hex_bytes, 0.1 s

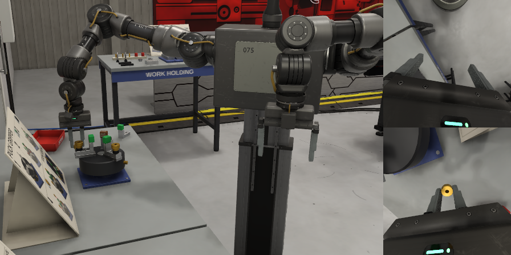R -421 574 1460, 1 100 0, -96 1 -27, 26. L 233 395 952, 0 100 0, 97 0 -25, 110. Base. Camera 651, 0 33 94, 100 -1 0

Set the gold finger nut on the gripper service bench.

8008138828027FE837FFF800800800800800800000800800800
